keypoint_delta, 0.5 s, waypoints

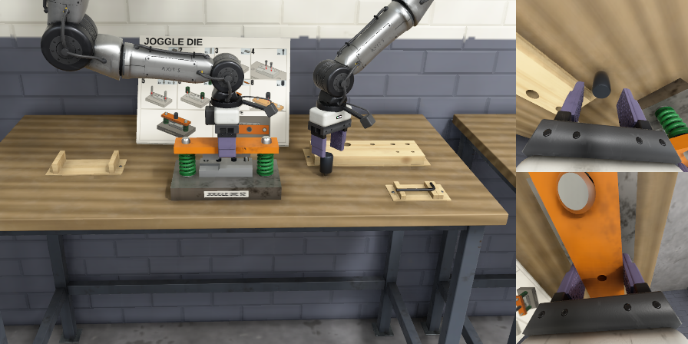R -63 530 1208, 0 100 0, 5 0 -100, 56. L 178 559 1273, 0 100 0, -77 0 -64, 54. Base. Camera 636, 1 44 90, 100 -2 0

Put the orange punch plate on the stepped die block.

R502507499500499490499499510 L500500500500499500501499499 B500500500
